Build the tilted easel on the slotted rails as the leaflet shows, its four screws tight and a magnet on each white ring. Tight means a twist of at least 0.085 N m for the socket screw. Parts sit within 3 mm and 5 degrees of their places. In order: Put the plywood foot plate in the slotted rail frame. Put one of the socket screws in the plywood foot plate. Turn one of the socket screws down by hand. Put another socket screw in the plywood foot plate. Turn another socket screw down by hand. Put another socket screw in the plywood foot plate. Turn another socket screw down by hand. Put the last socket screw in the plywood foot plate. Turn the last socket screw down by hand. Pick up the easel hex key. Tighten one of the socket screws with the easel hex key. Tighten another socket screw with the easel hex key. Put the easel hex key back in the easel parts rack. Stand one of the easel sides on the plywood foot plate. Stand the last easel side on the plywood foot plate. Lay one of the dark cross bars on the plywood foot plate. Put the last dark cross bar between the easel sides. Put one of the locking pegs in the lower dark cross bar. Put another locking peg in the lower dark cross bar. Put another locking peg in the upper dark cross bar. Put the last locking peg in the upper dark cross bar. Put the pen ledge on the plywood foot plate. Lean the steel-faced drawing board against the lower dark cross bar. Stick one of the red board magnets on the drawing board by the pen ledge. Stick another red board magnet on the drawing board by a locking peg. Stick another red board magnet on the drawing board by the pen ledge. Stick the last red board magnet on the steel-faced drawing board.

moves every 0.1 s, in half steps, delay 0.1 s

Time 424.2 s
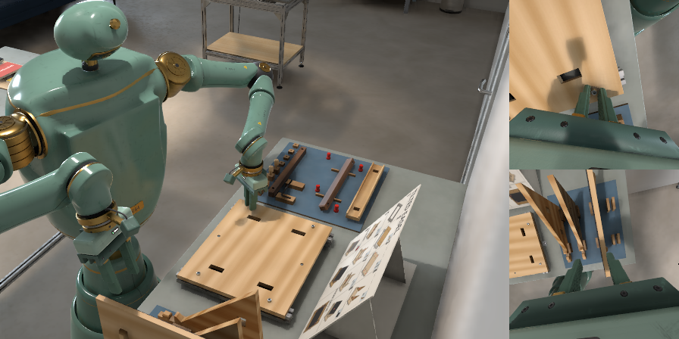C534 R444685425523597488460498408045e364654421 L502751566501600500443501582015e506675635

L498498501499438498500
L500498503499438498500
L500500500498438501500
L500500500498438501500
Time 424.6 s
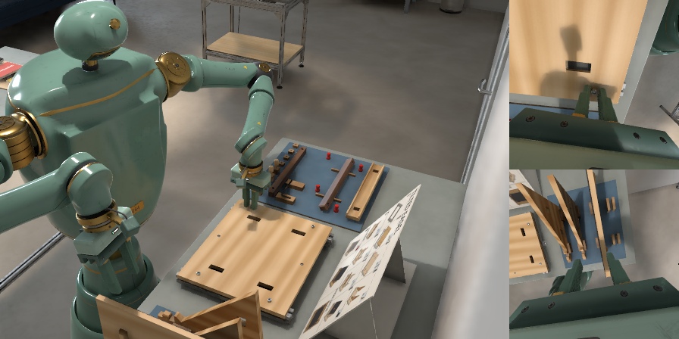C534 R444685425523597488460498408045e364654421 L502751566501600499412502547015e506676636

L500500500500438500500
L500498500500444500500
L499498498500468500500
L498500501500490500500
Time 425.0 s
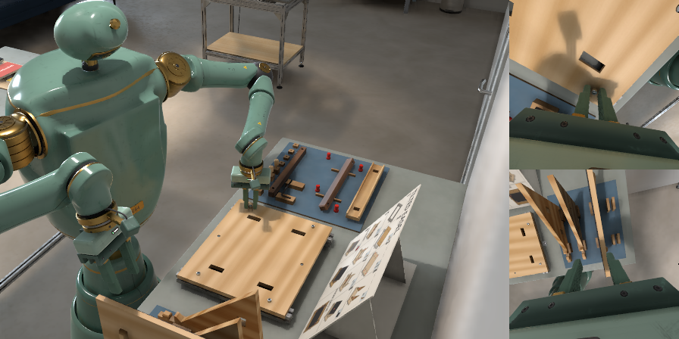C534 R444685425523597488460498408045e364654421 L502751566501600499400501504015e506676636

L498500501
hold
hold
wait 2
L500500500500500500496
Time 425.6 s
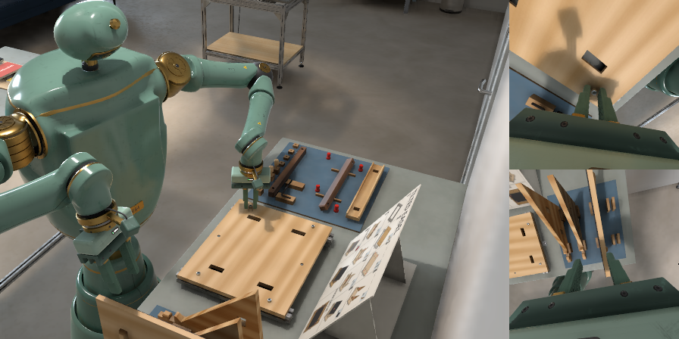C534 R444685425523597488460498408045e364654421 L502751566501600500400501500015e506676635

hold
L500498500500500500497
hold
L500498500500500500497
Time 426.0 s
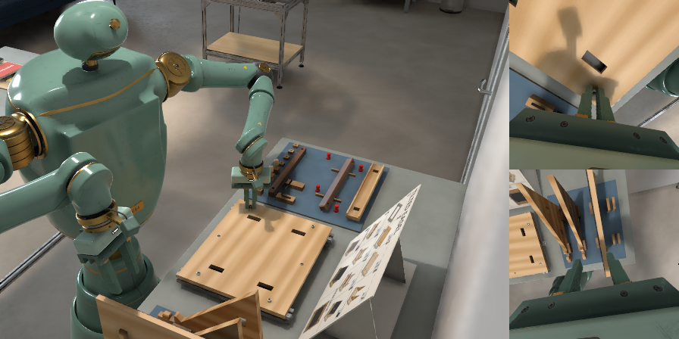C534 R444685425523597488460498408045e364654421 L502751566501600500400501500009e506676635

hold
hold
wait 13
L500498500500510500500
L500498500500540500500
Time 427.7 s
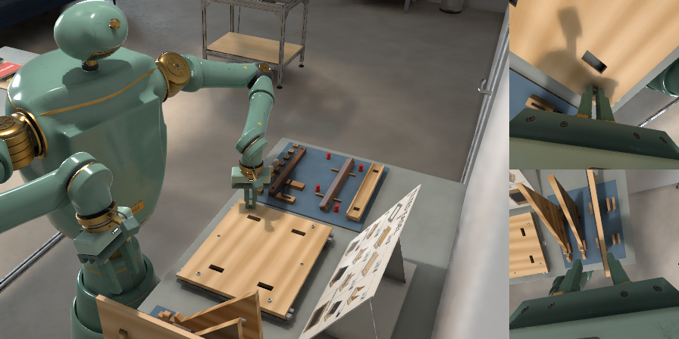C534 R444685425523597488460498408045e364654421 L502751566501600500400501501008e506676635

L500498500500566500500
L500498500500578500500
L500498500500582500500
L500498500500582500500
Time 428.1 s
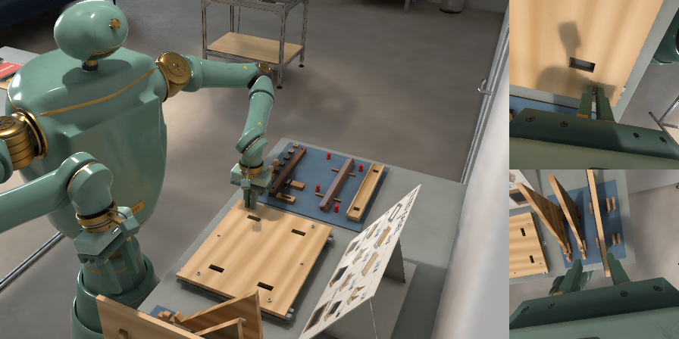C534 R444685425523597488460498408045e364654421 L502751566500600499412501547008e506676635

L500498500499580498500
L500498500499580498500
L500498500502582499500
L500498500502580499500
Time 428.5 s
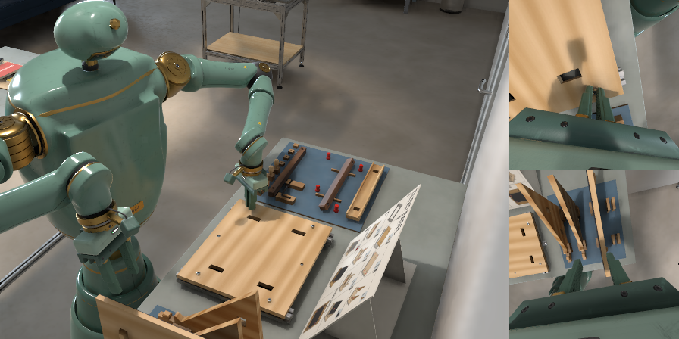C534 R444685425523597488460498408045e364654421 L502751566500600499454501589008e506676636

L500498500500580500500
L500498500500580500500
L498498501500582500500
L498498501500582500500
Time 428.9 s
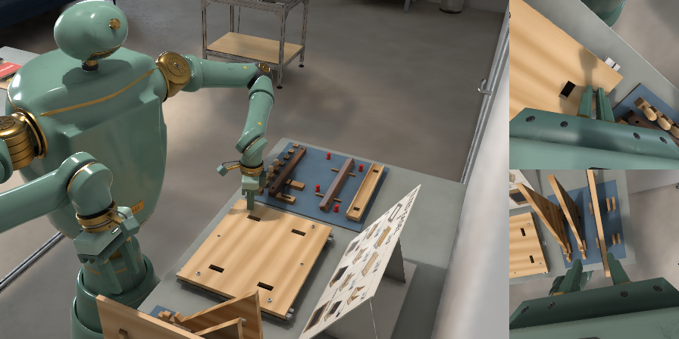C534 R444685425523597488460498408045e364654421 L502751566500600500512500599008e506676636

L498498501500580500500
L498498501500580500500
L500498500500580500500
L500498500500582500500
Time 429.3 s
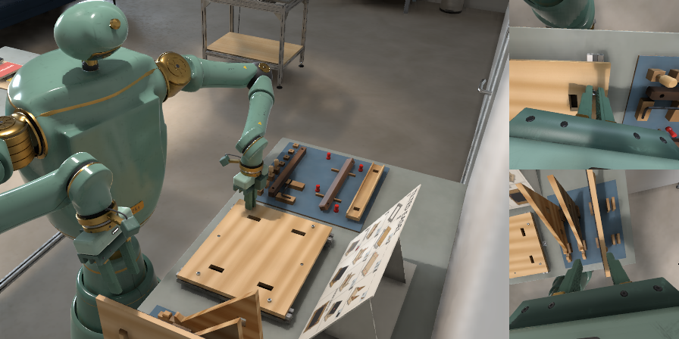C534 R444685425523597488460498408045e364654421 L503751566500600500565500576008e506676636

L500498500500582500500
L498498501500580500500
L498498501500580500500
L498498501500572500500
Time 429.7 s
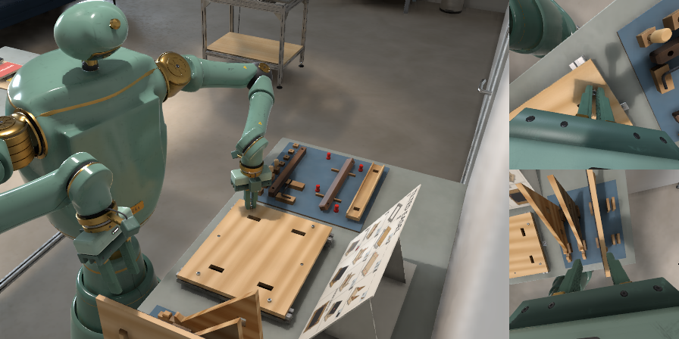C534 R444685425523597488460498408045e364654421 L503751566500600500597500526008e506676636

L498498501500542500500
hold
hold
L498500501500500500507
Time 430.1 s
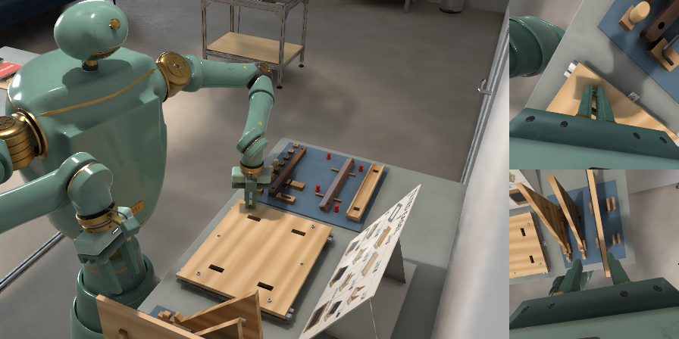C534 R444685425523597488460498408045e364654421 L503751566500600500600500500008e506676636

hold
L500498500
hold
hold
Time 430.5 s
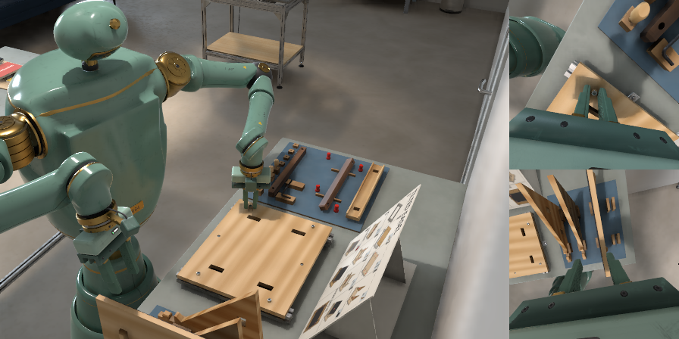C534 R444685425523597488460498408045e364654421 L502751566500600500600500499015e506676636

hold
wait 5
L498500501500492500500
L498500501500470500500
L500500500500448500500
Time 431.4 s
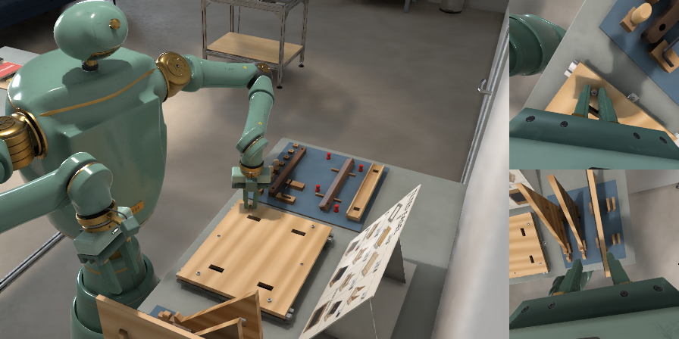C534 R444685425523597488460498408045e364654421 L502751566500600500600500505015e506676636

L500498500500438500500
L500498500500436500500
L500500500500436500500
L500500500500438500500
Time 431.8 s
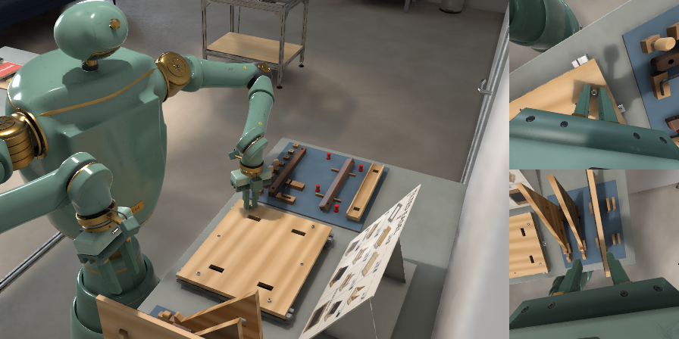C534 R444685425523597488460498408045e364654421 L503751566500600500588500548015e506676636

L498500501499438498500
L498498501499438498500
L500498500500438500500
L500500500500438500500
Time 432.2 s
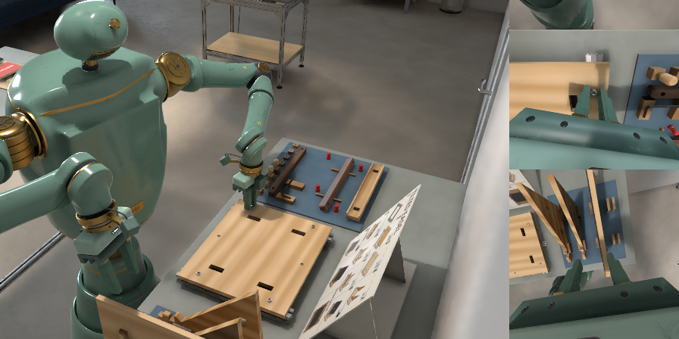C534 R444685425523597488460498408045e364654421 L502751566500600499557500582015e506676636

L500500500500438500500
L500500500500438500500
L500498500500438500500
L500498500500438500500
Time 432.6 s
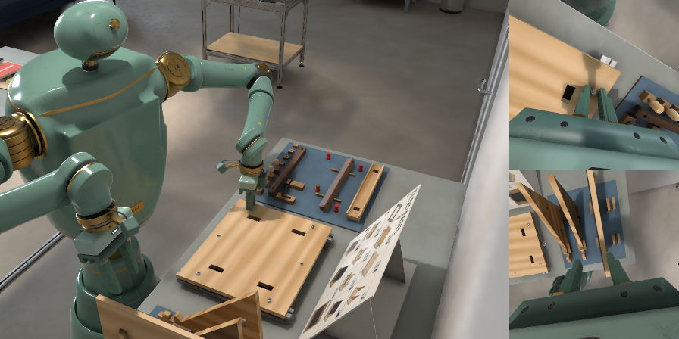C534 R444685425523597488460498408045e364654421 L503751566500600499515501599015e506677636

L500500500500436500500
L500500500500438500500
L498500501500438500500
L498500501500438500500
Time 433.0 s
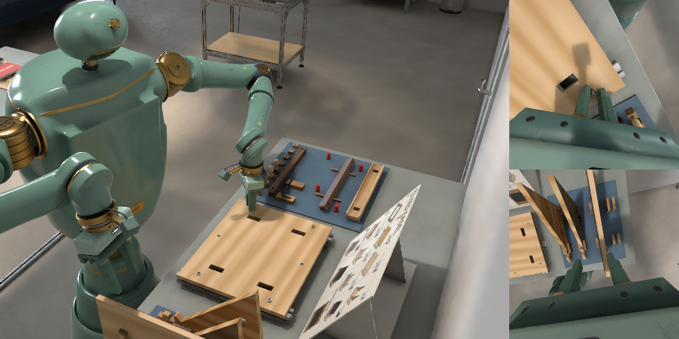C534 R444685425523597488460498408045e364654421 L503751566501600499469501595015e506677636

L500500500500438500500
L500498500500438500500
L500498500500436500500
L498500501499436498500
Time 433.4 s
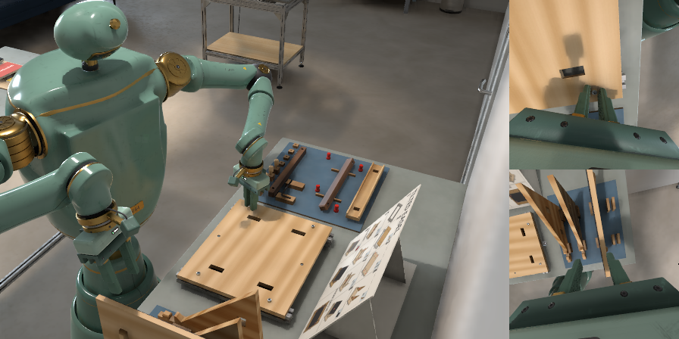C534 R444685425523597488460498408045e364654421 L502751566501600500434501575015e506677636

L498500501499438498500
L498500501498438501500
L500498500498438501500
L500498500500438500500
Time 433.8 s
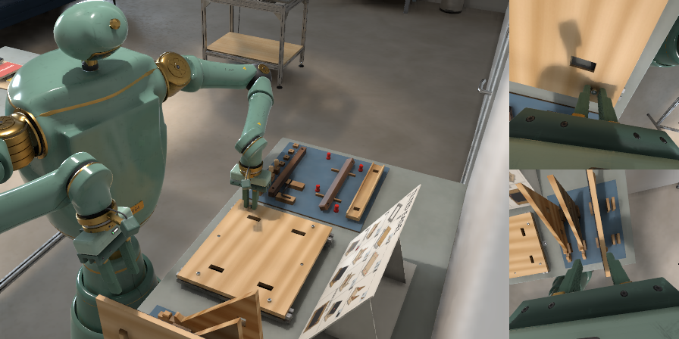C534 R444685425523597488460498408045e364654421 L502751566501600499405501531015e505677636

L500500500500446500500
L499500498500468500500
hold
hold
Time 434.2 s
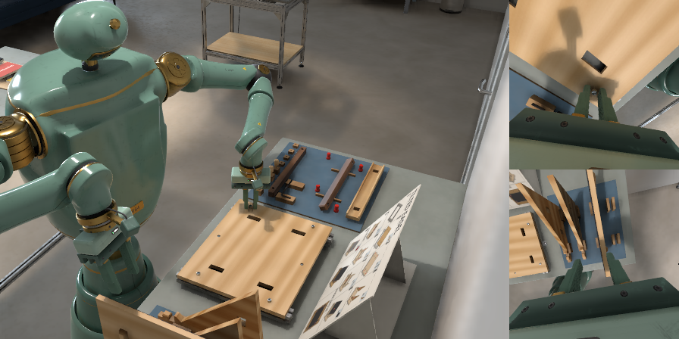C534 R444685425523597488460498408045e364654421 L502751566501600500400501500015e506677636

hold
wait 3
L500500503500500500496
hold
L500498500500500500497
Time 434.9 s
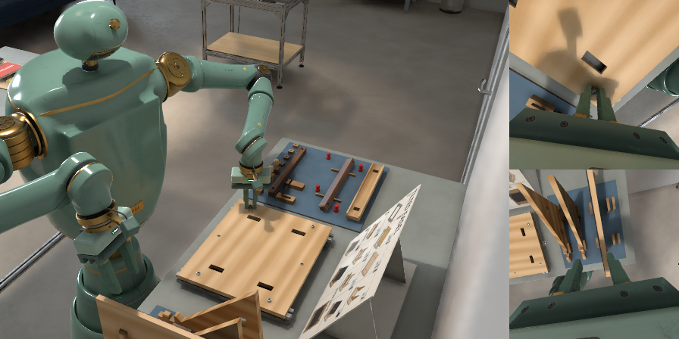C534 R444685425523597488460498408045e364654421 L502751566501600500400501501012e506677636

L500498500
L500498500500500500497
hold
hold
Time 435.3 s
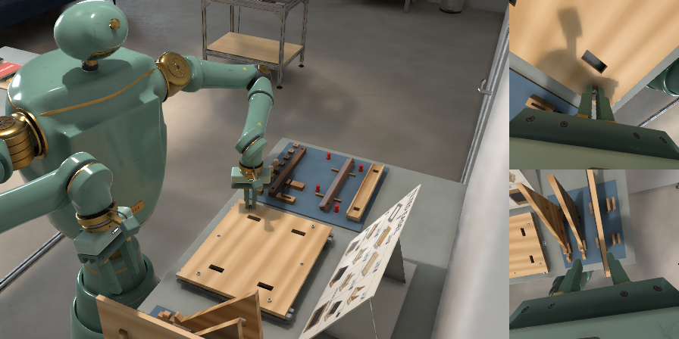C534 R444685425523597488460498408045e364654421 L502751566501600500400501501008e506677636

hold
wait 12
L500498500500510500500
L500498500500540500500
L500498500500566500500
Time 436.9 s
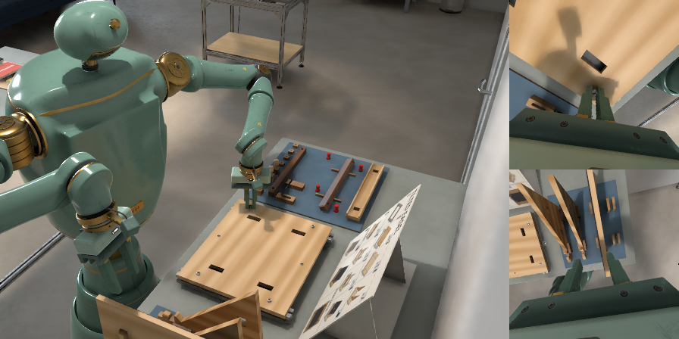C534 R444685425523597488460498408045e364654421 L502751566501600500400501503008e506677636

L500498500500578500500
L500498500500580500500
L500498500500580500500
L500498500500582500500
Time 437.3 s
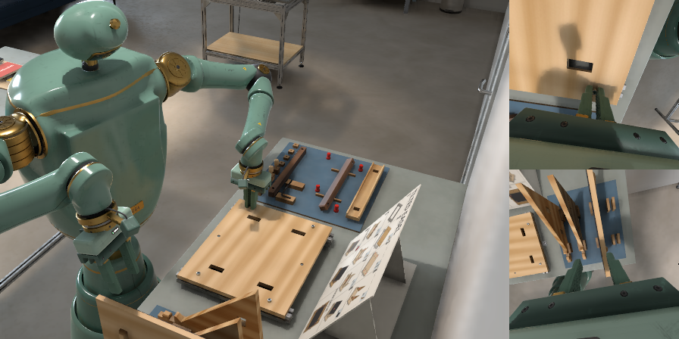C534 R444685425523597488460498408045e364654421 L502751566501600500416501554008e505677636

L500498500500582500500
L500498500500580500500
L500498500499580498500
L500498500499580498500
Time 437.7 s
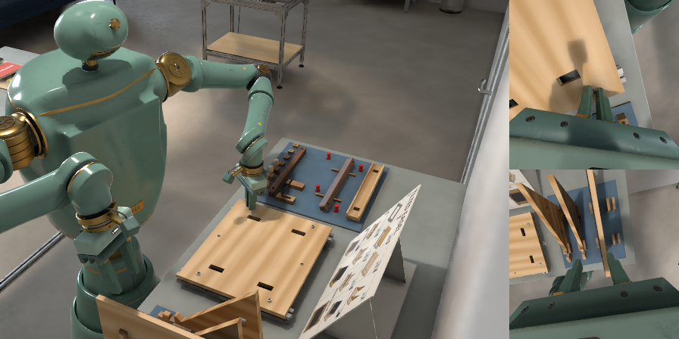C534 R444685425523597488460498408045e364654421 L502751566500600499461501592008e505677636

L500498500500580500500
L500498500502582499500
L500498500502582499500
L500498500500580500500
